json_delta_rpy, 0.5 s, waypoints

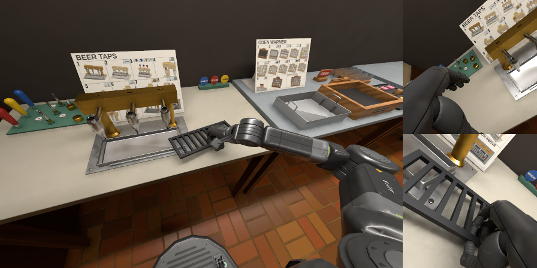R 484 -199 10, 7 9 -99, 98 20 8, 0, tips 17 35 106, 19 55 108, 7 44 63, -10 42 56, -22 41 51. L 391 320 379, 0 0 -100, -100 0 0, 96, tips 15 12 123, 21 -106 124, 4 -106 125, -13 -107 122, -28 -104 102. Base. Head -17 38. Camera 163 -25 472, 63 -23 -74, -29 -95 5

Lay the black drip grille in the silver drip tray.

{"right": {"position": {"x": -0.3, "y": 2.9, "z": 16.5}, "rotation": {"roll": -1.6, "pitch": -5.1, "yaw": -1.1}, "thumb": {"thumb_x": 1.5, "thumb_y": 11.8, "thumb_z": -6.5}, "index": {"index_x": 1.9, "index_y": -13.8, "index_z": -8.8}, "middle": {"middle_x": 0.0, "middle_y": 0.4, "middle_z": -0.3}, "ring": {"ring_x": 0.0, "ring_y": 1.0, "ring_z": -0.3}, "little": {"little_x": 0.3, "little_y": 0.4, "little_z": -0.4}}, "left": {"position": {"x": -0.6, "y": -0.1, "z": 0.3}, "rotation": {"roll": 0.0, "pitch": -0.1, "yaw": 0.0}}, "base": {"forward": -0.2, "left": 0.0, "turn_left": 0.0}}
